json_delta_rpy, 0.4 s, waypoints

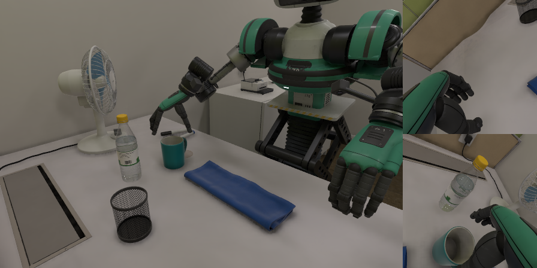R 526 -208 134, 1 1 -100, 77 -64 0, 96, tips 15 -12 123, 21 106 124, 4 106 125, -12 107 121, -28 104 102. L 534 330 160, 0 0 -100, -100 9 0, 42, tips 15 -18 124, 21 -75 125, 4 -75 125, -13 -75 122, -27 -78 109. Camera 957 419 441, -61 -68 -39, -73 68 -3

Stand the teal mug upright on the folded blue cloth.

{"right": {"position": {"x": -2.5, "y": 1.4, "z": -56.5}, "rotation": {"roll": 0.0, "pitch": 0.1, "yaw": 0.0}, "thumb": {"thumb_x": -0.1, "thumb_y": -0.7, "thumb_z": 0.0}, "index": {"index_x": -0.5, "index_y": 0.4, "index_z": -0.1}, "middle": {"middle_x": 0.0, "middle_y": 0.2, "middle_z": 0.0}, "ring": {"ring_x": -0.2, "ring_y": 0.0, "ring_z": 0.0}, "little": {"little_x": 0.3, "little_y": -0.4, "little_z": 0.0}}, "left": {"position": {"x": 0.0, "y": -0.2, "z": -0.2}, "thumb": {"thumb_x": -0.1, "thumb_y": 0.1, "thumb_z": 0.0}, "index": {"index_x": 0.0, "index_y": 0.1, "index_z": 0.0}, "middle": {"middle_x": -0.1, "middle_y": -0.5, "middle_z": -0.7}, "ring": {"ring_x": -0.1, "ring_y": 0.1, "ring_z": -0.1}, "little": {"little_x": -0.7, "little_y": 0.4, "little_z": -0.1}}}
